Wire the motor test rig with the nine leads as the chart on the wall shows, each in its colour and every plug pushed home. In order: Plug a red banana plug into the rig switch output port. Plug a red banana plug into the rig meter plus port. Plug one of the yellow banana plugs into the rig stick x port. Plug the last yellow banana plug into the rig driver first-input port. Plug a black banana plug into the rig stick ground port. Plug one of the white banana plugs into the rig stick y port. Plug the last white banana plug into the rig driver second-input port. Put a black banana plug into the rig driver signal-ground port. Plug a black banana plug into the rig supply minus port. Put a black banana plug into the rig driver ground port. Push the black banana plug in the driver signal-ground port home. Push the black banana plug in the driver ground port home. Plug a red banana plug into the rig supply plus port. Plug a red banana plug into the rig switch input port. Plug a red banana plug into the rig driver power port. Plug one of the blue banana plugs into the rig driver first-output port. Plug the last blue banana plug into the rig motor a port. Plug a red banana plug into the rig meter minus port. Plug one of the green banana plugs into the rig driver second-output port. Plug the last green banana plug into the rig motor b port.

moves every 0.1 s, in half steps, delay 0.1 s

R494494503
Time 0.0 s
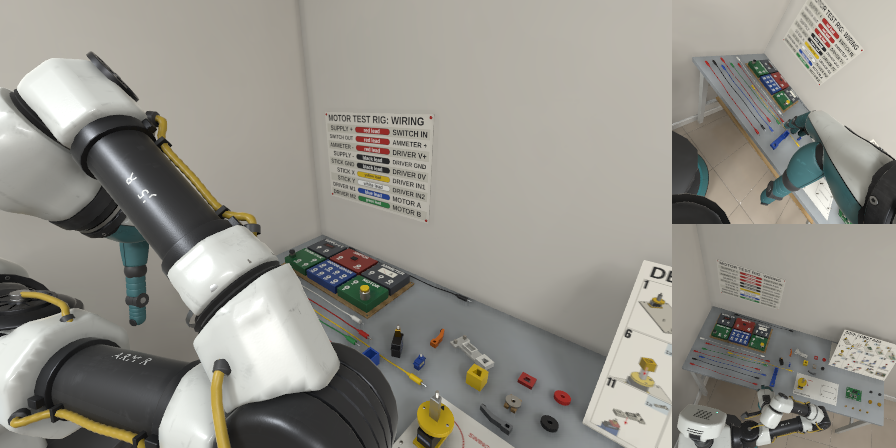C524 R445558337500600500544500590096t515488623i521606624m504606625r487607622l472604602e491552284

R494490503e503500508
R494482503e501490504
R493470501e499476499
R492458503e500464503
R492446503501500499500e490448476
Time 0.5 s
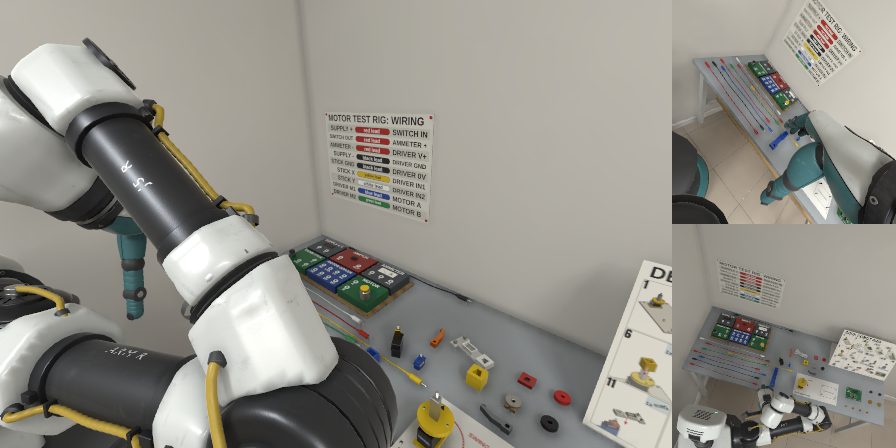C524 R445555337500600500544500590096t515488623i521606624m504606625r487607622l472604602e491550283

R492436503e468430432
R492438503e467428434
R492444503e484442470
R494448506e501456501
R497452509e509462514
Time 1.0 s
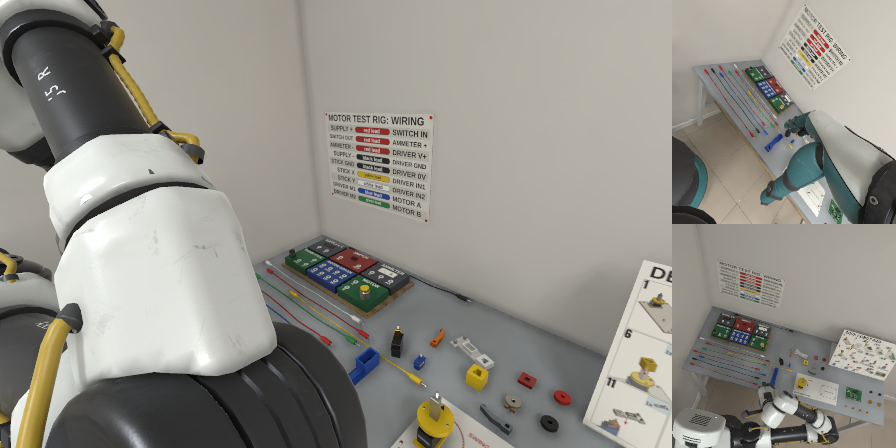C524 R444542336501600500544499590096t515488623i521606624m504606625r487607622l472604602e485535271

R497452509e504458507
R494450506e500454497
R493450504e500454500
R493450504e504458507
R494450506e504458507
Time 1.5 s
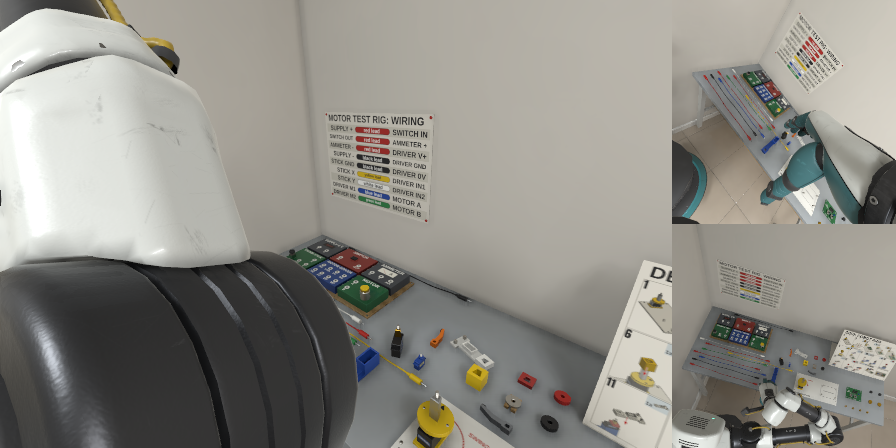C524 R445531336501600500544499590096t515488623i521606624m504606625r487607622l472604602e484523269

R496454507e509462514
R496454507e509464514
R496452507e504460507
R496454507e504460507
R494454506e501458504
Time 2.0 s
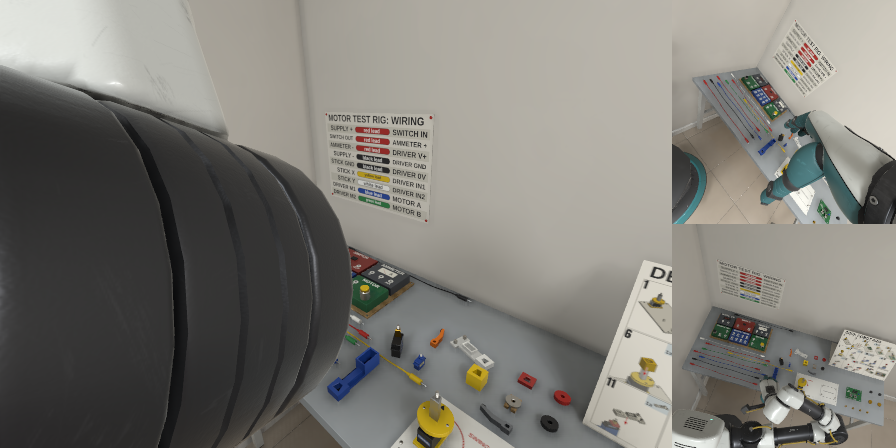C524 R445519337501600500544499590096t515488623i521606624m504606625r487607622l472604602e484510268

R493456507499500501500e507464513
R496456507e513468521
R494462509e530488558
R494474509e535502570
R494486509e523506551
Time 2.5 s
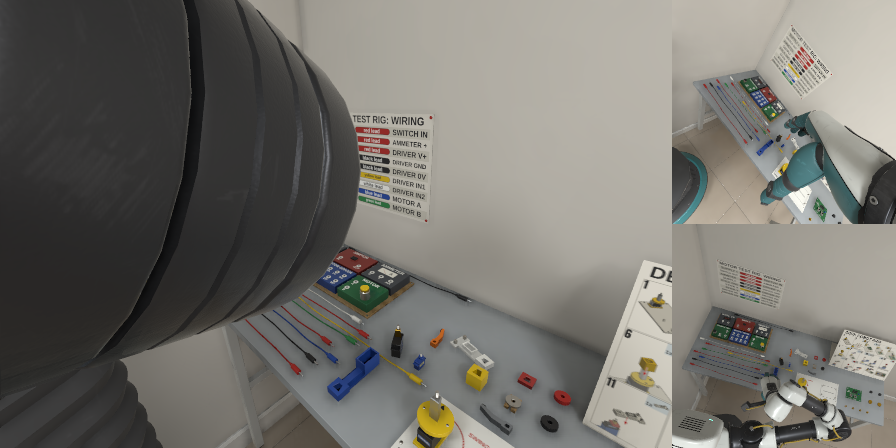C524 R445511336500600500544500590096t515488623i521606624m504606625r487607622l472604602e486503272

R496494507e507506518
Re501504501
hold
hold
hold
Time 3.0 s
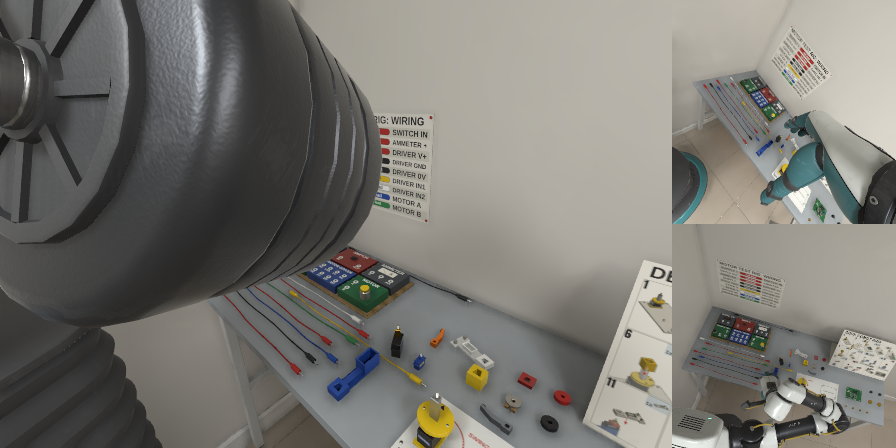C524 R445511337500600500544500590096t515488623i521606624m504606625r487607622l472604602e488504277

hold
hold
R493494507500502503500
R492494509500502506500
R489494511500504508500
R487494513500504511500
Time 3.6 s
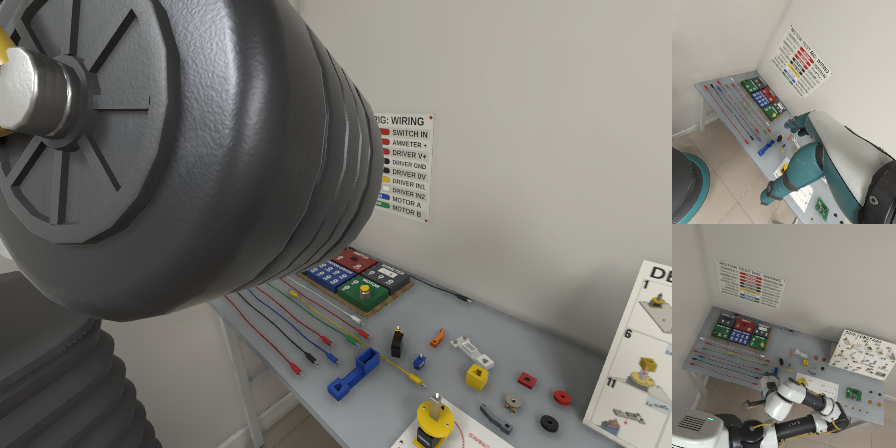C524 R444511337498600500544501590096t515488623i521606624m504606625r487607622l472604602e489505279

R486494511500508514500
R485492513500508517500
R485492516499510518500
R483492514499510521500
R482492516499512524500
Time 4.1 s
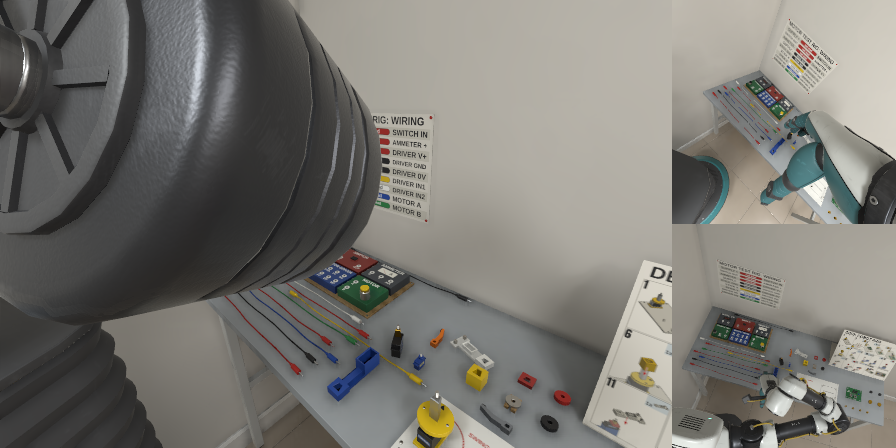C524 R442511339484599500550508586096t515488623i521606624m504606625r487607622l472604602e488504277

R479492519500512525500
R482492521497516528500
R480490520497518531500
R479488521495520534500
R478488523495520537500
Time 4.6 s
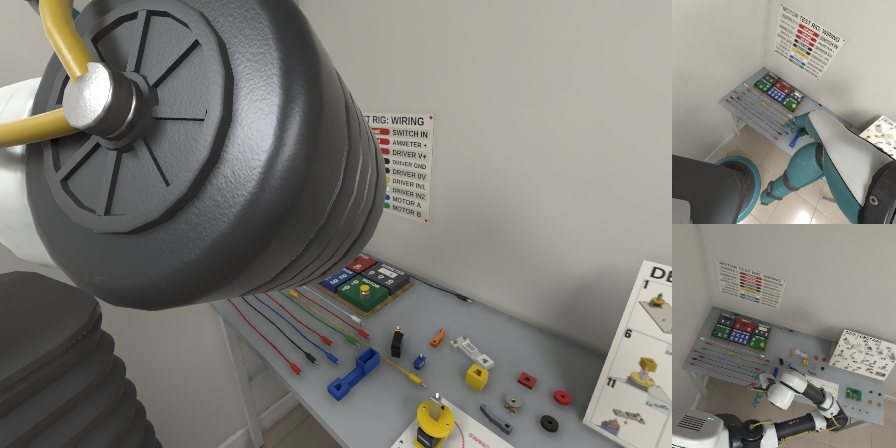C524 R437509343459591503558523578096t515488623i521606624m504606625r487607622l472604602e489507280

R479488521493522538500
R479486524492524540500
R483486528489526543500e504510510
R483484528486530545500e503512508
R482484527485530547500e507526524
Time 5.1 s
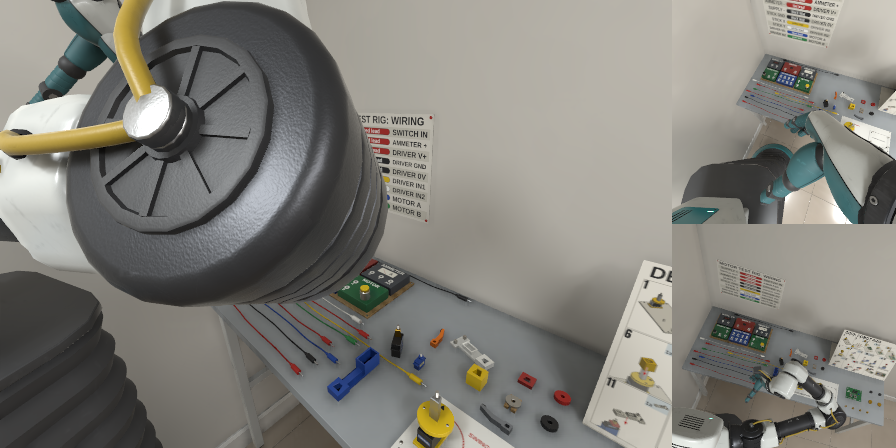C524 R433507347434575508560546565096t515488623i521606624m504606625r487607622l472604602e490509282

R486484531482532547500e504520516
R488484533481532548500e506520517
R490484535476534550500e502524516
R493484535472536551500e500528514
R498484537469538554500e502526513
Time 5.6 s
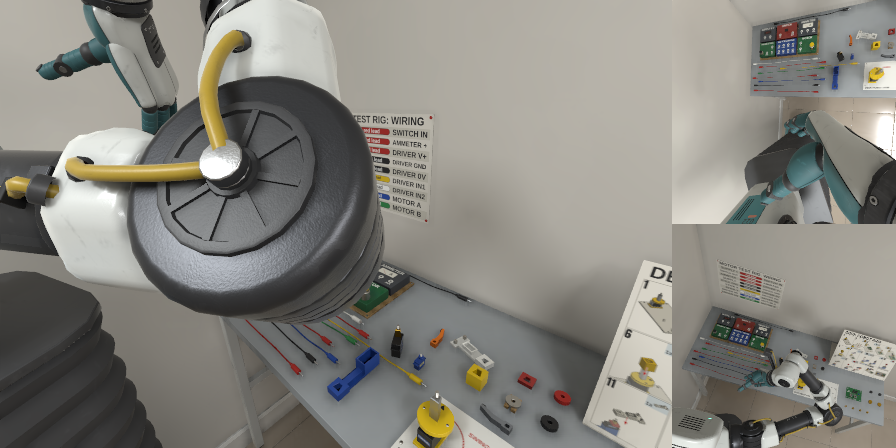C524 R430503354413545520549578539096t515488623i521606624m504606625r487607622l472604602e491514286

R502486538467540554500e500528511
R506490540462540556500e499530510
R509490540460540556500e496528510
R512494542455540557500e496530507
R516498544451540558500e496530504
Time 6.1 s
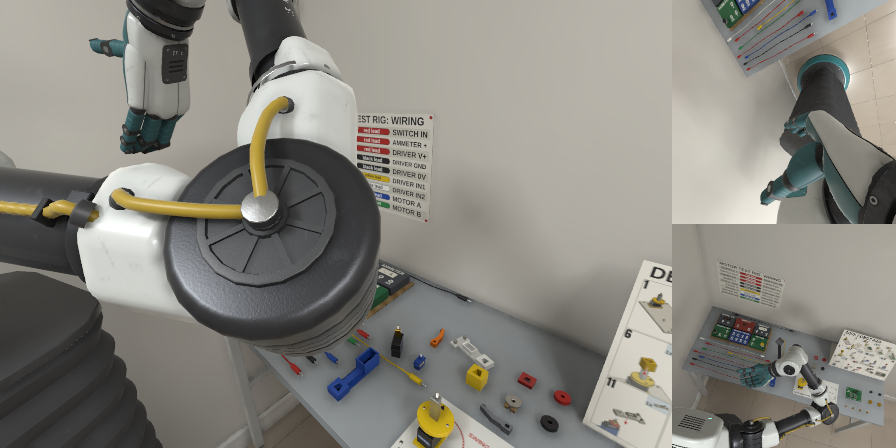C524 R432500363410511542512599500096t515488623i521606624m504606625r487607622l472604602e491521289

R520502542447540560500e494532503
R523506542444540560500
R529514542438540560500
R530518541436538560500
R533522541433536563500
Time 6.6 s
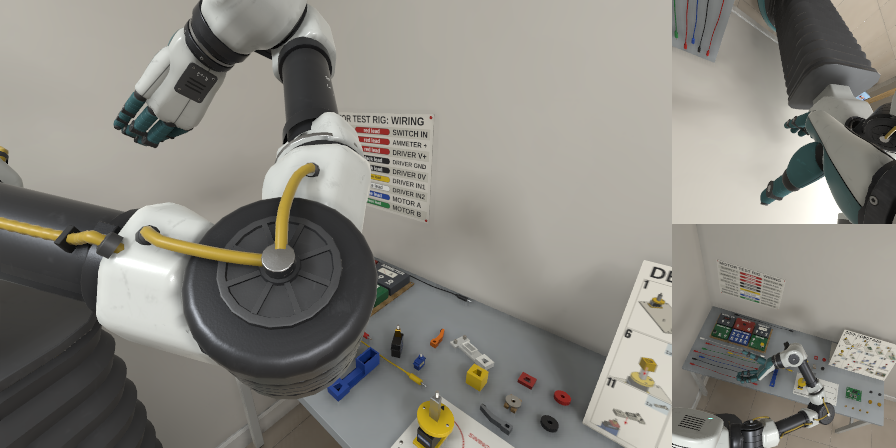C524 R439502373428496570457581461096t515488623i521606624m504606625r487607622l472604602e490529289

R534528539431536564500
R537534536428534564500
R537540531424532566500
R537544528424530569500
R538550527423528570500
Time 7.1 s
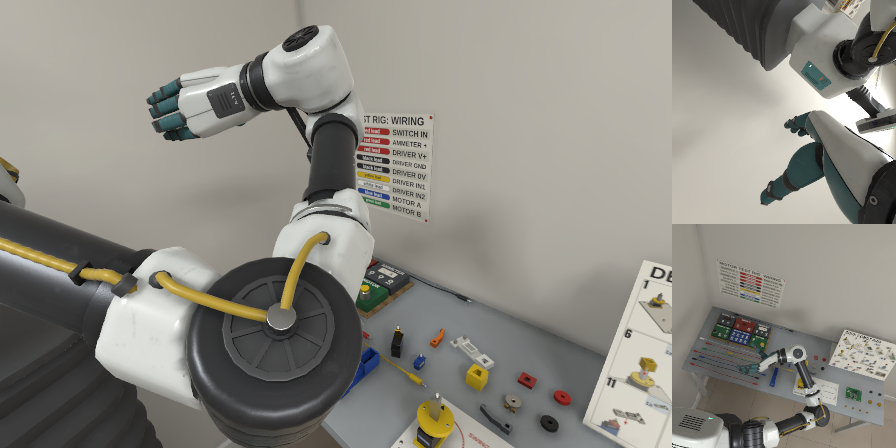C524 R449511381450510586415514449096t515488623i521606624m504606625r487607622l472604602e486539289

R540554522423526570500
R541558521423524573500
R543562517423522576500
R544566515422522580500
R548570514422522583500
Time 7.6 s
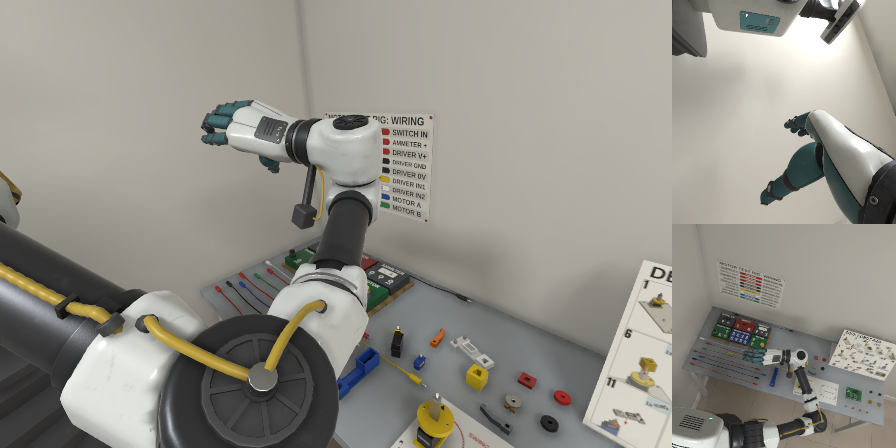C524 R460527385453536580424437484096t515488623i521606624m504606625r487607622l472604602e482546284

R554576511423524587500
R561582509427526591500
R571592508429532595500
R584606509430540602500
R600626503430550608500
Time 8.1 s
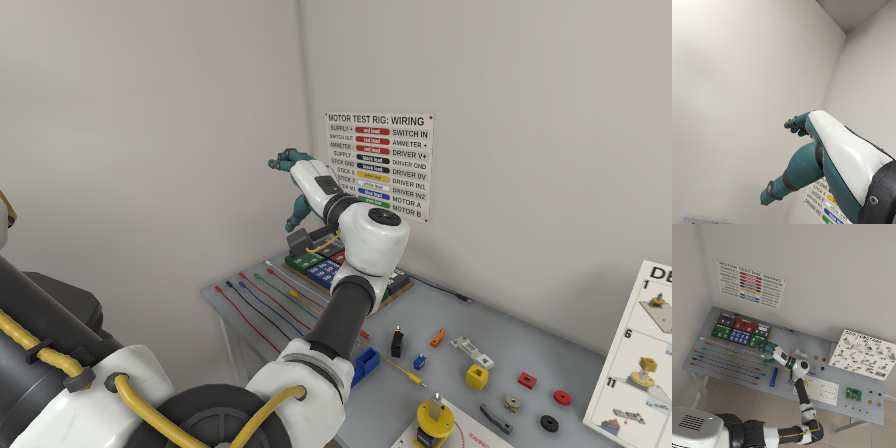C524 R475548387437539567493411546096t515488623i521606624m504606625r487607622l472604602e474554277

R610642496437558607500
R609644486446562595500
R599634482455562580500
R585618479460558564500
R569598481465554553500
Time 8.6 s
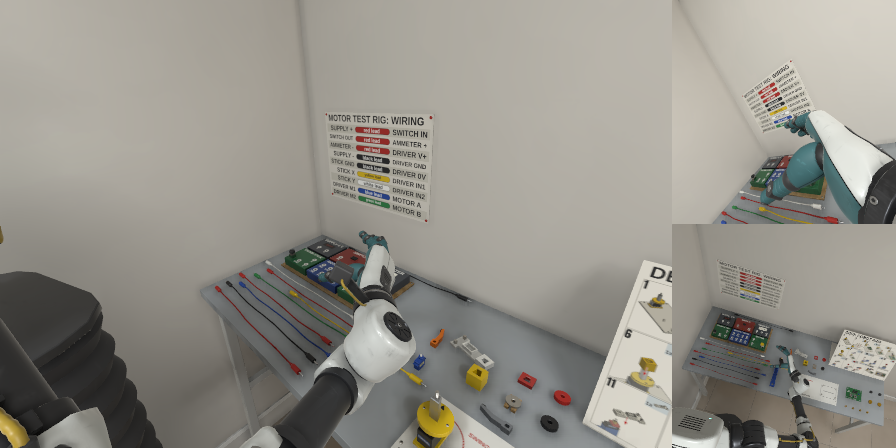C524 R501580384447523582575468558096t515488623i521606624m504606625r487607622l472604602e463562270

R555580484469548543500
R541562490471542536500
R530544498473536530500
R517526505475530523500
R506512511478524520500
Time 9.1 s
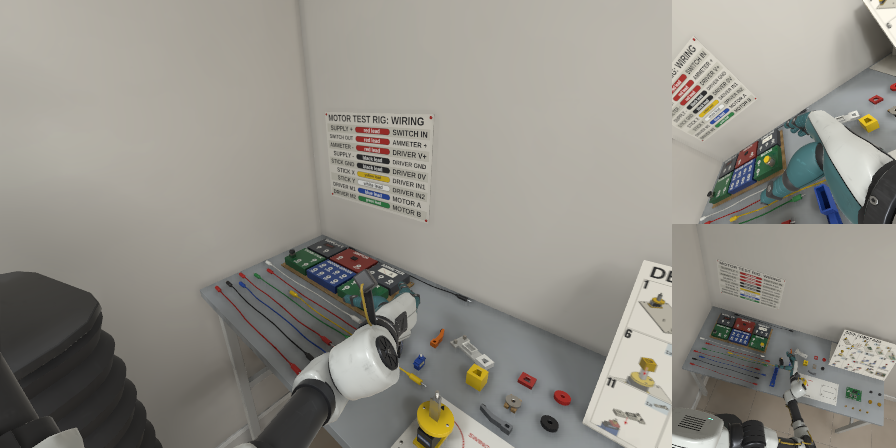C524 R513598381470530591595510528096t515488623i521606624m504606625r487607622l472604602e459564267

R496500516478518517500
R489492517476512516500
R483490514475510512500
R479490510473508507500
R479492504472506506500
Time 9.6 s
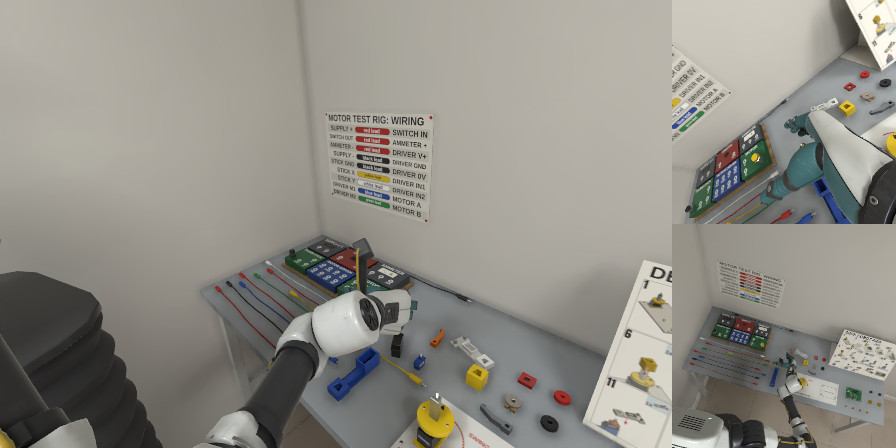C524 R512599384477544587596526512096t515488623i521606624m504606625r487607622l472604602e461564269

R479492499470504505500
R482498490469504503500
R486502483469504500500
R491506475467504499500
R494506469466504497500
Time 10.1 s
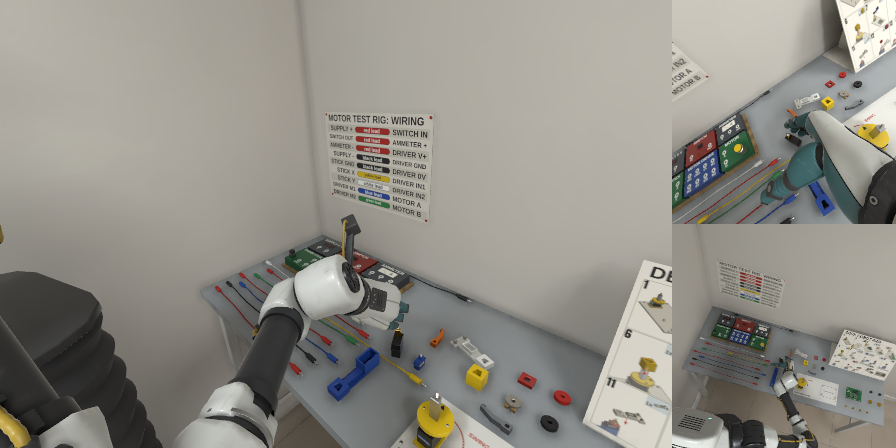C524 R508600382479563575595531500096t515488623i521606624m504606625r487607622l472604602e463562270

R497508463465504496500
R501510459466506495500
R504508456466506495500
R507508453466508495500
R508506452467508493500
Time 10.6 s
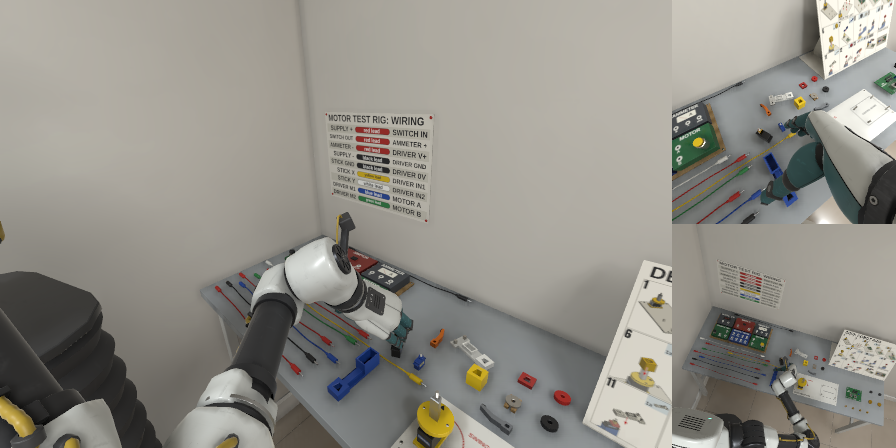C524 R509603371485583554596526488096t515488623i521606624m504606625r487607622l472604602e465560270

R508504452467508493500
R508502452469508495500
R508500452470508493500
R507498453472508495500
R507496456474508495500
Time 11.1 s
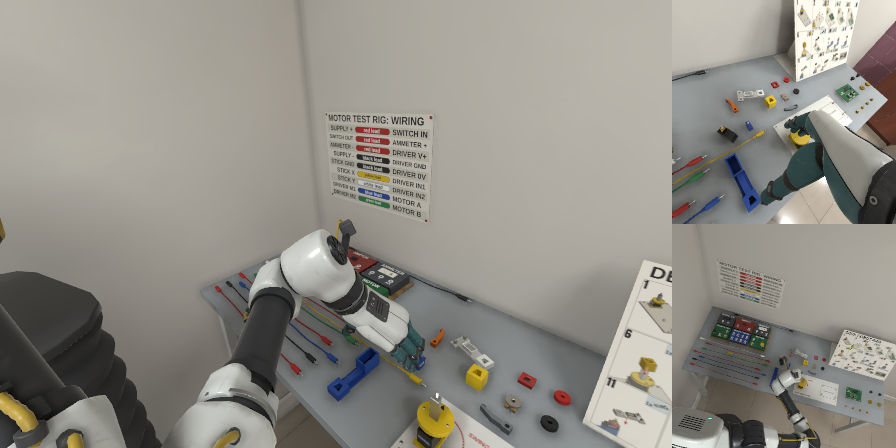C524 R511605357493594532596516475096t515488623i521606624m504606625r487607622l472604602e466560271

R505494460476508496500
R504494462477508495500
R503492466479506496500
R503492469480506497500
R503492472483506497500
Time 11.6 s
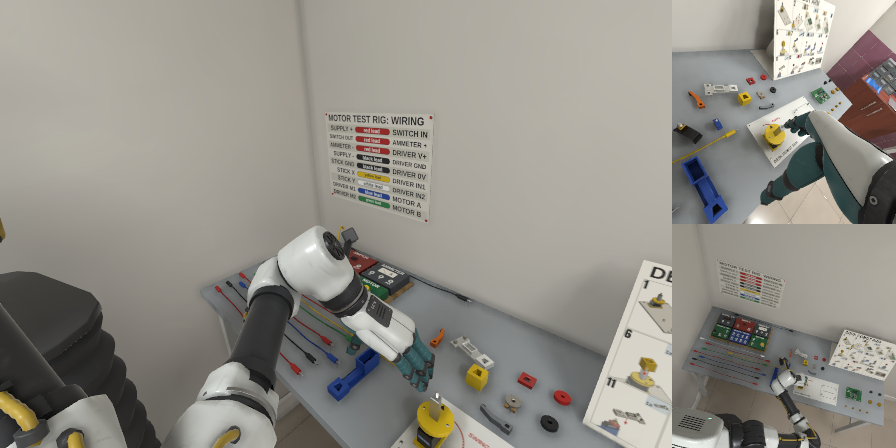C524 R513604347497599514594507467096t515488623i521606624m504606625r487607622l472604602e466559271

R501492476486506497500
R501492479489504497500
R500492483489504497500
R500494486490504499500
R497496492493502499500
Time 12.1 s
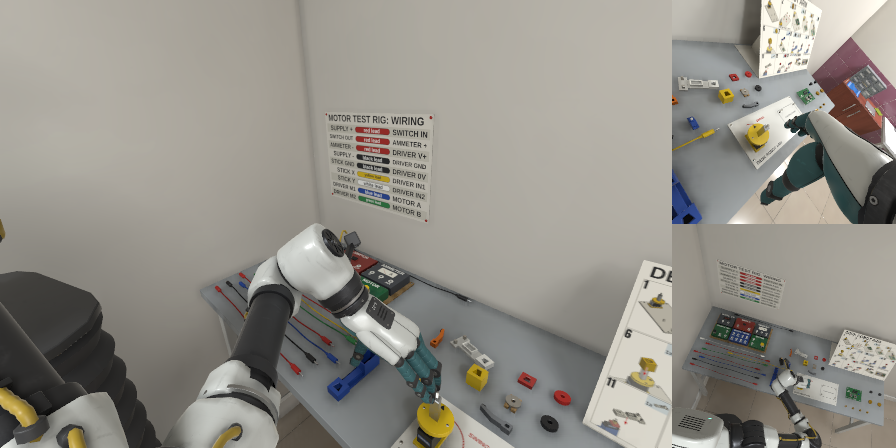C524 R514603340500600503593501463096t515488623i521606624m504606625r487607622l472604602e467558270

R499494493494502500500
hold
hold
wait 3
R496498504
R496496504
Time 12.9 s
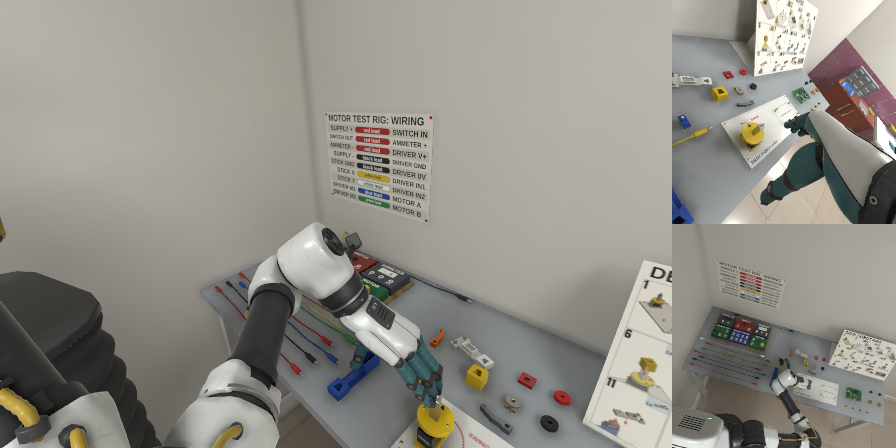C524 R514602339500600500592500461096t515488623i521606624m504606625r487607622l472604602e467559271

hold
hold
hold
E491503
E468511
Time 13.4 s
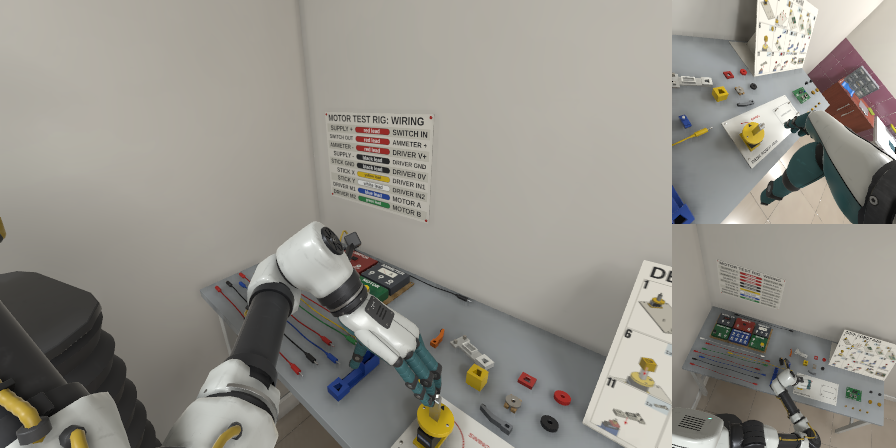C524 R513602339500600500592501461096t515488623i521606624m504606625r487607622l472604602e467559271

E437521
E413529
E408530
R498498503 E427524
hold
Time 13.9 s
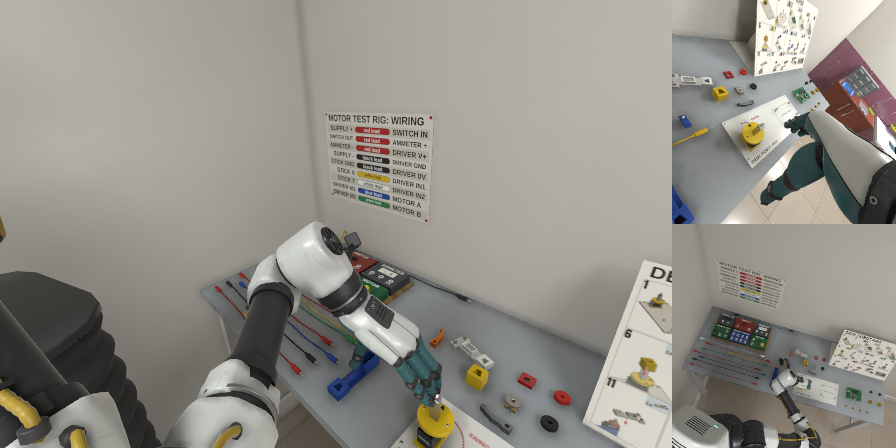C524 R513602339500600500592501461096t515488623i521606624m504606625r487607622l472604602e467559271

hold
hold
hold
hold
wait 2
B501501505
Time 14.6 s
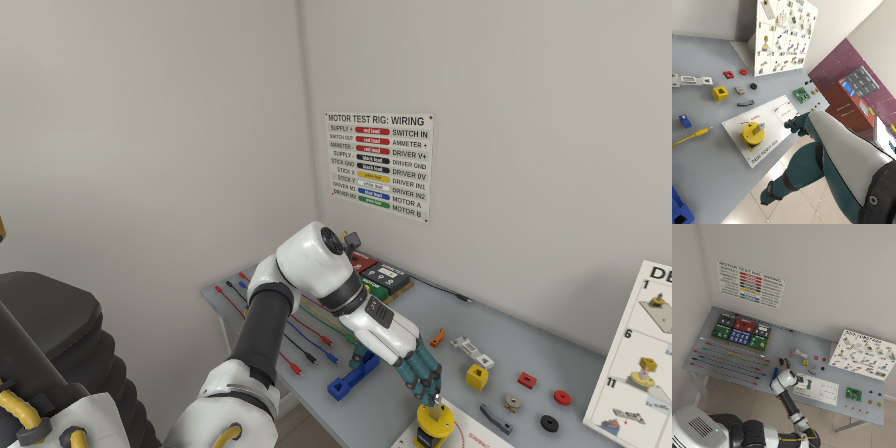C524 R513602339500600500592501461096t515488623i521606624m504606625r487607622l472604602e466559271

B505503518
B510506537
B515509552
B518511562
B518512563
